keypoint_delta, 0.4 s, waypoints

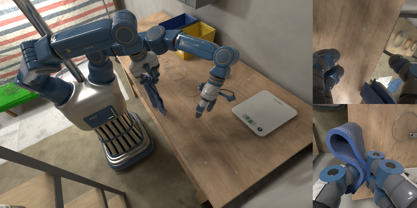R -82 408 435, 16 98 8, 87 -18 46, 0, tips 0 -12 116, 16 7 119, -16 7 119. L 120 537 354, -35 85 -40, -49 -53 -69, 69, tips 0 47 116, 15 -45 117, -15 -45 117. Camera 642, -12 80 59, 99 14 0

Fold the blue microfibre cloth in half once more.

R502503501t500512492i499491495m501491495 L500500500498498497502502503t500500500i500500500m500500500
